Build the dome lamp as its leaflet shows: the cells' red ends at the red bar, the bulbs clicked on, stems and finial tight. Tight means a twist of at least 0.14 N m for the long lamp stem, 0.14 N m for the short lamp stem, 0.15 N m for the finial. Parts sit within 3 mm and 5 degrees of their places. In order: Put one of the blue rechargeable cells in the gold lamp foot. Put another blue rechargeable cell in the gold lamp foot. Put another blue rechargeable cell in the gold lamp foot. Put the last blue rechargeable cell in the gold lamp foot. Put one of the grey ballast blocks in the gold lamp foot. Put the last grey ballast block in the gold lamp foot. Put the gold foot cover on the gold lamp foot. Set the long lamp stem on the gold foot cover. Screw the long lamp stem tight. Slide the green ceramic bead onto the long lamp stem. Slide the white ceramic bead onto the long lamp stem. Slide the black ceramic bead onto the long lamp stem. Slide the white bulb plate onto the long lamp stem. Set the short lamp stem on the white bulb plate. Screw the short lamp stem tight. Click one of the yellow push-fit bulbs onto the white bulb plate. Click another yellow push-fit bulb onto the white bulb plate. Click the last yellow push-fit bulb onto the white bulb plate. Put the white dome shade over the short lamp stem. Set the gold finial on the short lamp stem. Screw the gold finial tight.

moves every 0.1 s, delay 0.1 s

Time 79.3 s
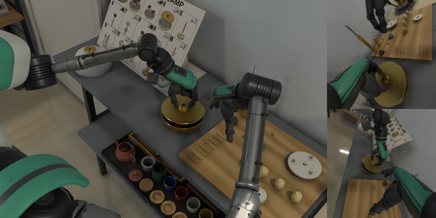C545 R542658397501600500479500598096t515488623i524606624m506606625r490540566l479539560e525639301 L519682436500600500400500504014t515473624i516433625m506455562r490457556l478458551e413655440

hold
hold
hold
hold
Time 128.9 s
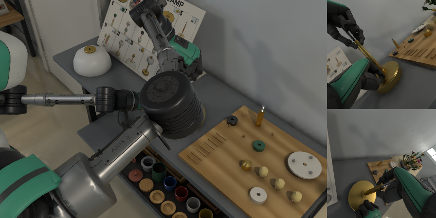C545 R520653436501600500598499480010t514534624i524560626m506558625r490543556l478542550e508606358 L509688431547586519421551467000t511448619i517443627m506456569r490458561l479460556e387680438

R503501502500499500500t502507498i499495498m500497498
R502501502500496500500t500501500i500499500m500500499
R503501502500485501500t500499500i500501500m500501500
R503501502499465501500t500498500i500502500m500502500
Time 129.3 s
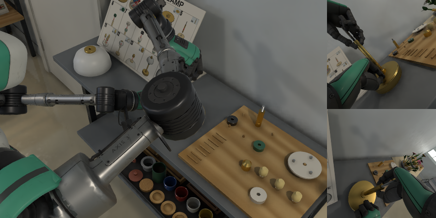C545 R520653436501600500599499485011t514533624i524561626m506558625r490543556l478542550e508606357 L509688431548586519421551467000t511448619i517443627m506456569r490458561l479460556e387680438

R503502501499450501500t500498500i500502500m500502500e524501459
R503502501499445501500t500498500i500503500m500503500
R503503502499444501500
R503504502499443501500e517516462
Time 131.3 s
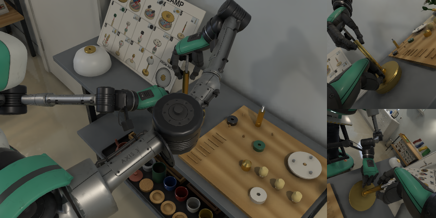C545 R521652437501600501405501532018t515530624i524563626m506563625r490540566l479539560e511621361 L509688431547586519421551467000t511448619i517443627m506456569r490458561l479460556e387680438

R502503502
R502504502
hold
hold
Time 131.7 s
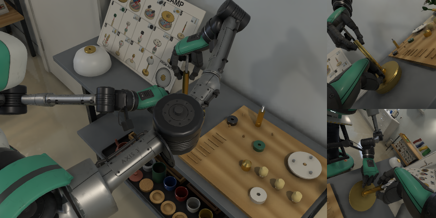C545 R520653437501600500405501532018t515530624i524563626m506563625r490540566l479539559e511621360 L509688431548586519421551467000t511448619i517443627m506456569r490458561l479460556e387680438

hold
Rt500505500i500494500m500495500
R503502502500502501500
R503502502500507501500t500505500i500493500m500494500
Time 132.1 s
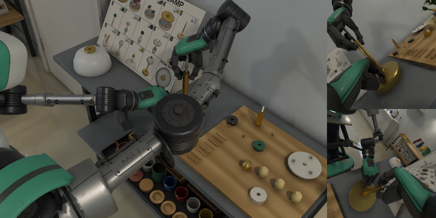C545 R520653437501600500405501532014t515532625i524561626m506561626r490540566l479539559e511621360 L509688431548586519421551467000t511448619i517443627m506456569r490458561l479460556e387680438

R503502502500514500500t500500499i499498499m500494499
R503503502500529500500t501504499i499496499m500499499
R503503501500542500500t502510497i499494498m500497498r500500499l500500499
R503503500500550501500t502517495i499492497m499496497r500500497l500500497e522498448
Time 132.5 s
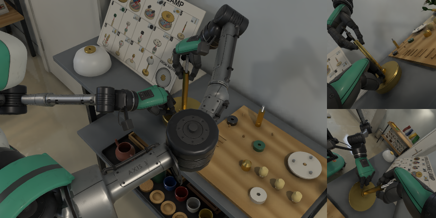C545 R520653437501600500421501561012t514532625i524559626m506558625r490540566l479539559e517623352 L509688431548586519421551467000t511447619i517443627m506456569r490458561l479460556e387680438

R503503500501554501500t503519494i498490496m499493496l501500497
R502502500501553500500r500500497
R501502501501551500500t505516495m500493497r500500497l501501498e503483474
R501502501501551500500i497489496l500500498
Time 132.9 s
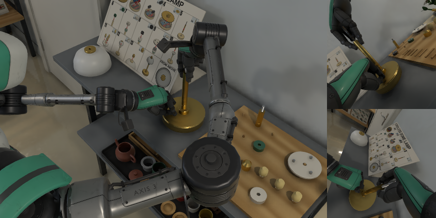C545 R520653436501600499496501600009t513535624i525559626m506558625r490540562l479539556e524618330 L509688431548586519421551467000t511447619i517443627m506456569r490458561l479460556e387680438

R501502501501550500500r500500497l500500498
R501502501500551500500r500500497l500500498e492479511
R501502501500553500500
R501502502500555499500t505515495r500501497l500501498
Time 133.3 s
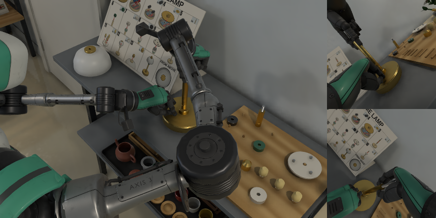C545 R520653436499600500567500574009t513535624i525560626m506558625r490540559l479540553e521610334 L509688431547586519421551467000t511448619i517443627m506456569r490458561l479460556e387680438

R501502502499556499500e479483542
R501502502499556499500
R501501503500555499500i497487496r499501499l500501499
R501501502500545499500
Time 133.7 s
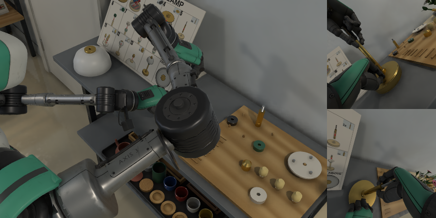C545 R520653436500600501600500500009t514535624i525560626m506558625r490541557l479541552e512606352 L509688431548586519421551467000t511447619i517443627m506456569r490458561l479460556e387680438

R501501502499523500500
Rr500502499l500501499
R502501501499501500500
hold
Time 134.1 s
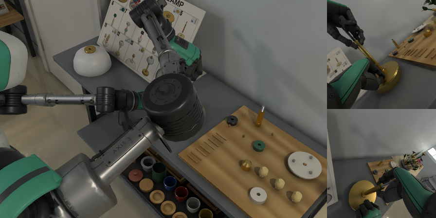C545 R520653436500600501598500480009t515535624i525560626m506557625r490542556l478542551e509607357 L509688431547586519421551467000t511448619i517443627m506456569r490458561l479460556e387680438

hold
R502501502499498500500t502508498i498493498m500497499
R502502502499492500500t500501500i500499500m500499500e502495494
R503502502499473501500t500499500i500501500m500501500
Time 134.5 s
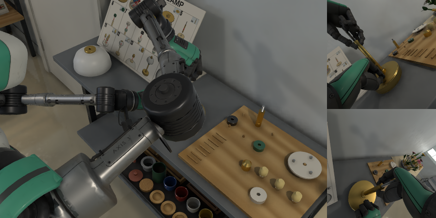C545 R519653436501600500599499485010t515534624i525560627m506557625r490543556l478542551e509606356 L509688431548586519421551467000t511448619i517443627m506456569r490458561l479460556e387680438

R503502502499454501500t500499500i500501500m500502500
R503503501499445501500t500498499i500502499m500502499e525504454
R503503502499444501500t500497500i500502500m500503500
R503502502499444501500t500496500i499503499m500504500
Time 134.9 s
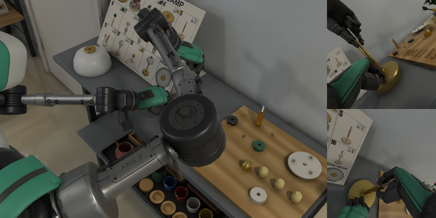C545 R520653436501600499587500549014t515533624i525563627m506560625r490543556l478542551e517606344 L509688431548586519421551467000t511447619i517443627m506456569r490458561l479460556e387680438

R503502502500444502500t500498500e516519467
R503502502500447502500i500501500m500502500
R504502503500450501500
R504503503500452501500m500500499
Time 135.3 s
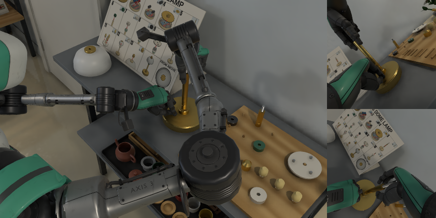C545 R520653436501600499524500597020t515530624i524565626m506564625r490543556l478542551e523614330 L509688431548586519421551467000t511447619i517443627m506456569r490458561l479460556e387680438

R504503503499452502500m500499500r500500501l500500501e500515511
R504503504499450502500i499500499r500499502l501498503
R503502504499446502500i499499499r500498506l501497504
R503504503499447501500r500499504l500499503
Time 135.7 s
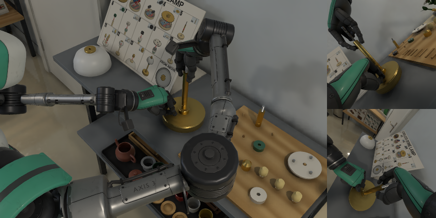C545 R521653436501600500443501582019t515530624i524565626m506563625r490542558l479540553e522622340 L509688431547586519421551467000t511447619i517443627m506456569r490458561l479460556e387679438

R502503504500454501500i500499500l500499502
R502502503499459501500r500498503l500500502
R502502502498470500500r500498504
R502502502499485500500
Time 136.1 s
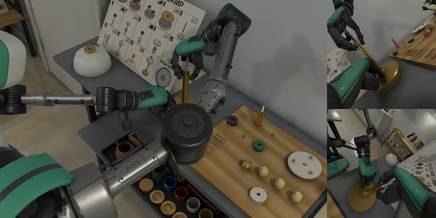C545 R520653437500600501406500535018t515530624i524564626m506563625r490539563l478540556e512622359 L509688431548586519421551467000t511447619i517443627m506456569r490458561l479460556e387679438

Rm500501500l500500502
Rr500501501
Rr500501501
R502502502r500501501l501500501
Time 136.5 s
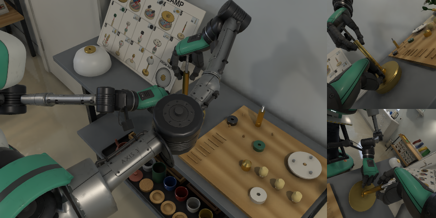C545 R521653437500600501405500532019t515530624i524564626m506564625r490540565l478540558e510622361 L509688431547586519421551467000t511447619i517443627m506456569r490458561l479460556e387679438

Rt500502500i500496499m500497500l501499502
R503502502499501500500t500504500i500494499m500495500
R503502502499502500500i500494500
R502502502500507500500t500499500i500496500m500495500
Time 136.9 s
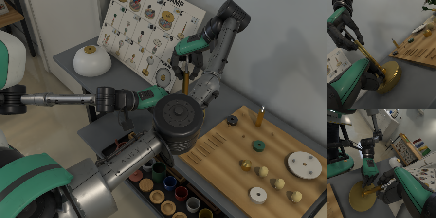C545 R520653437501600500406501533013t515532624i524560625m506560625r490540566l479539560e511622361 L509688431548586519421551467000t511447619i517443627m506456569r490458561l479460556e387679438

R503503502500514500500i499501500m500495500e516501479
R503503501500528500500m500495500
R503503501500543501500t501505499i499497499m500499499
R504501500501551501500t501511497i499493498m500497497r500500498l500501498e523497448
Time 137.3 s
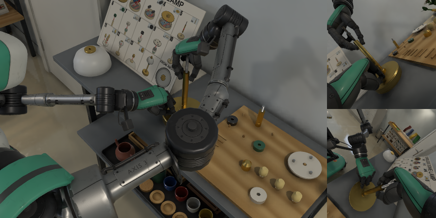C545 R520653437501600499420502561014t515530624i523560625m506557626r490540566l479539560e517622352 L509688431548586519421551467000t511447619i517443627m506456569r490458561l479460556e387680438

R503502500501554500500t502516496i499490498m500494496r500500497l501500497e515490452
R502502501501553500500t502515496i499490497m500492496
R502502501501551500500r500500497l501500497
R501502501501550500500i498491497r500500497e498478488
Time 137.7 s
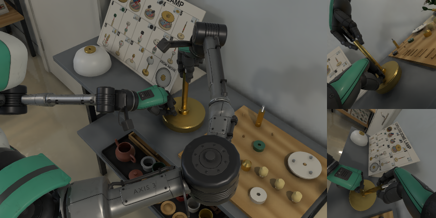C545 R520653436501600499496501600009t513534624i525558626m506558625r490540563l479539557e524618331 L509688431548586519421551467000t511447619i517443627m506456569r490458561l479460556e387680438

R501502501501550500500t504513496m499491496l500500498
R501502501501551500500r500500497l500500498
R501502501500554499500
R501502501500555499500i497490496r500501497l500501498e484481533
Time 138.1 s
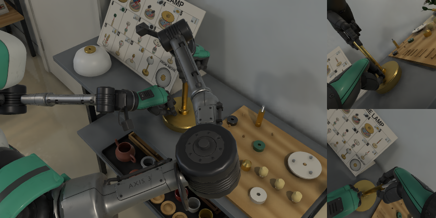C545 R520653436499600500559500581009t514534624i525559626m506558625r490540560l479539554e522611331 L509688431548586519421551467000t511447619i517443627m506456569r490458561l479460556e387679438

R501501502500555499500
R502501502499556499500
R502501502499556500500i498489496m500492496r499501498l500501499e472495549
R501501502500545499500
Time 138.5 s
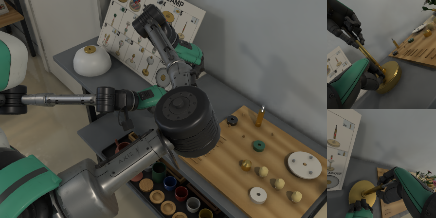C545 R520653436500600501599500511009t515534624i524559626m506557625r490541558l479540553e514605347 L509688431548586519421551467000t511447619i517443627m506456569r490458561l479460556e387680438

R501501502499523499500
R501501501499507500500m500493497r500502499l500501499 L502520504
hold
hold
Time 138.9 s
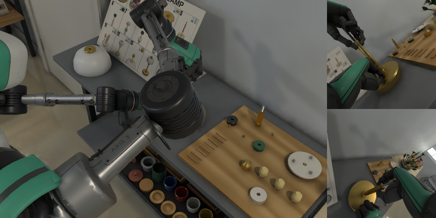C545 R520653436500600501598500480010t515534624i524559626m506557625r490543556l478542551e508605357 L509688431547586519421551467000t511448619i517443627m506456569r490458561l479460556e387680438

R502502502
hold
hold
hold
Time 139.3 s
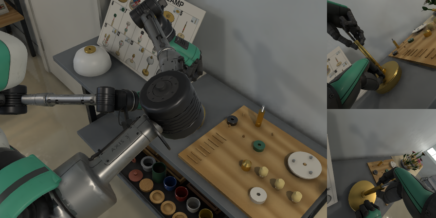C545 R520653436501600500598500480010t515534624i524559626m506557625r490543556l478542551e508605358 L509688431547586519421551467000t511447619i517443627m506456569r490458561l479460556e387680438

hold
hold
hold
Li501515496
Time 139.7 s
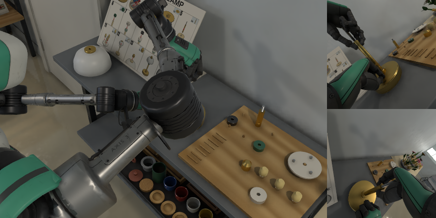C545 R520653436501600500598500480010t515534624i524559626m506557625r490543556l478542551e508605358 L509688431547586519421551467000t511447619i517443627m506456569r490458561l479460556e387680438

Rt502510497i498491497m500495498
R502501502500498500500t501503499i499497499m500498499
R502501502499492500500t500499500i500501500m500501500 Li501515495
R502501502499473501500t500499500i500501500m500501500
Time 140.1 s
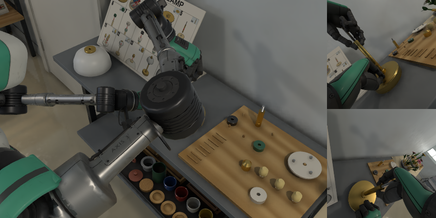C545 R520653436501600500598499482011t515533624i524560626m507558626r490543556l478542551e508605357 L509688431547586519421551467000t511447619i517443627m506456569r490458561l479460556e387680438

R503501502499454501500t500498500i500501500m500502500e523499461
R503502501500445501500t500497500i500502500m500502500
R502503502500444501500m500502500e523510455
R502503502499444501500t500499500i500502499
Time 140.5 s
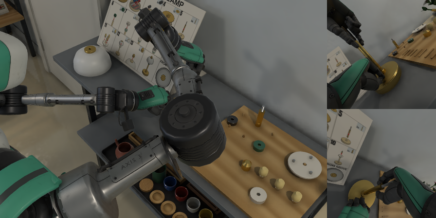C545 R520653436500600500587500549016t515531624i524563626m506560626r490543556l478542551e516606344 L510688431548586519421551467000t510448619i516443627m506456569r490458561l479460556e388680438

R503503502499444501500t500501500i500501499m500501499
R503502503500447502500m500501499e511519477
R503502503500450502500
R503502503500451501500i500499501
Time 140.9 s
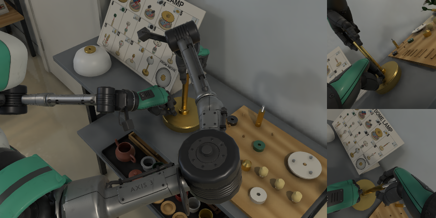C545 R520653436501600499524501597018t515531624i524564625m506563625r490543556l478542551e523613330 L510688431547586519421551467000t510448619i516443627m506456569r490458561l479460556e388680438

R503503504500451501500m500499500
R503503504500450502500i500499500e498524527
R504503503499447501500i500501499m500501500r500498502l500499502e491518537
R503503503499448501500i499501499r500499504l501498503e484508546
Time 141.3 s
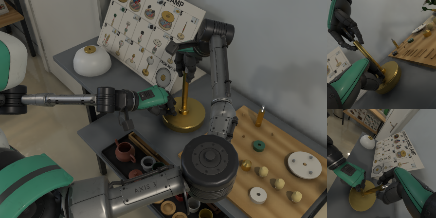C545 R521653436501600500443501582017t516531624i524563625m506562625r490543556l478542551e522624340 L510688431547586519421551467000t510448619i516443627m506456569r490458561l479460556e388680438

R502501504499454501500t500499500r500499503l501498505
R502503503499459501500r500499506l500499504
R502502503499469500500l500500503
R502502502499485500500i500499500r500499505l500500503
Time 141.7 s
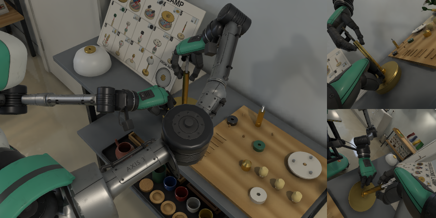C545 R521653437500600501406499535019t515530624i523564625m506564625r490541562l478540556e512623359 L510688431548586519421551467000t510448619i516444627m506456569r490458561l479460556e388680438

Rr500499503
Rr500500502
Rr500500501l501500501
Rt500504500i500496500m500496500r500500501
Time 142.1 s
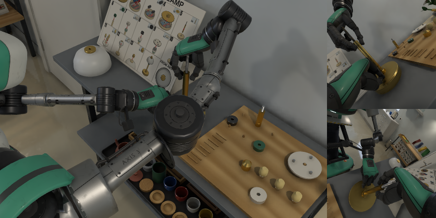C545 R521653436500600501405500532018t515530624i523563625m506564625r490540565l478540559e511622361 L510688431547586519421551467000t510448619i516444627m506456569r490458561l479460556e388679438

R502502502499501500500e501496498
R502502502499504500500i500496500m500495500
R502502502500509500500t500499500i500501500m500495500
R502503502500521500500t500501500i500499500m500499500
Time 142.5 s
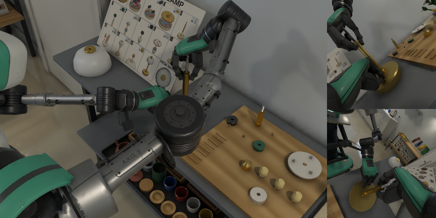C545 R520653437500600500407500536013t515532624i524560625m506560625r490540566l479540559e511621360 L510688431548586519421551467000t510448619i516444627m506456569r490458561l479460556e388679438

R503503502500537500500t501507498i500497499m500498499r500500499
R503503501500548500500t501514496i499494498m500497498r500500497l500500498e525500446
R502502501501552500500t502517495i499493498m499494497
R502502501501553500500t503515495i498493498r500500497l500500497
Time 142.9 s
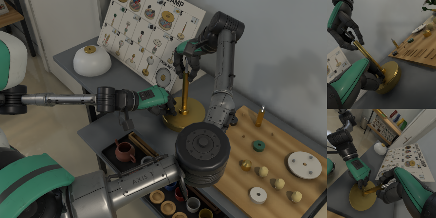C545 R521653436501600499442502581011t514534624i524560625m507559625r490540564l479540558e521623343 L510688431547586519421551467000t510448619i516444627m506456569r490458561l479460556e388679438

R501502501501553501500i498492498m499493497r500500497e506485469
R501502502501551500500i498491497r500500497l501501498
R501502502501550500500r500500497l501501498
R501502502501550500500r500500497l500501498e493477505
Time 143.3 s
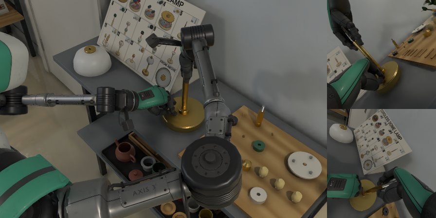C545 R520653436500600500524500597009t514535624i524560625m505558625r490540561l479540555e524615330 L510688431547586519421551467000t510448619i516444627m506456569r490458561l479460556e388680438

R502502502500552499500
R502501503500554499500r500501497l500500498
R502501503500556499500
R502501503500556499500t503513496i498490497l500501498e478487543
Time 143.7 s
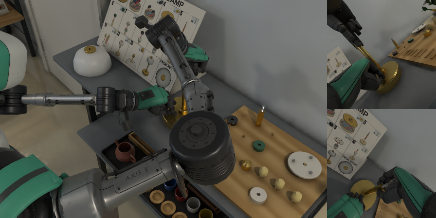C545 R520653436499600501587500550009t515535624i524560625m505558625r490541557l479541553e518607340 L510688431547586519421551467000t510448619i516444627m506456569r490458561l479460556e388680438

R502501503499556499500
R503501503499553499500r499501499
R502501503499534499500
R502501502499513499500
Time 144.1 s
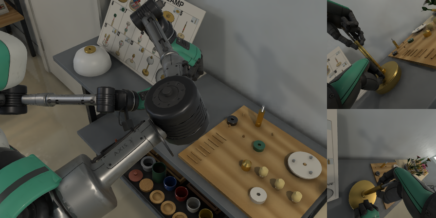C545 R520653436500600501599500485009t514534624i524559626m505557625r490541557l478542551e510606355 L510688431548586519421551467000t510448619i516444627m506456569r490458561l479460556e388680438

Rm500496498r500502499e496497504
Rt503510497i499493497m501498499l500500499
hold
hold
